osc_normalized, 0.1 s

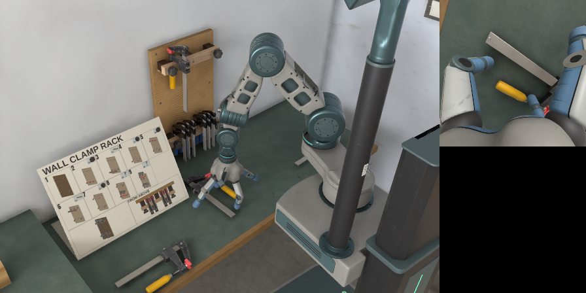R 402 180 21, 0 0 -100, 100 -3 0, 105, tips 0 -62 157, 122 0 139, 0 62 157, -124 0 138. Base. Camera -533 855 1119, 65 -45 -61, -57 -82 0

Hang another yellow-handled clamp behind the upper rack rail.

[-0.011, -0.035, -0.001, 0.000, 0.000, 0.000, -0.30, 0.000, 0.000, 0.000, 0.000, 0.000, 0.000, 0.000, 0.000, 0.000, 0.000, 0.000, 0.000, 0.000, 0.000, 0.000]
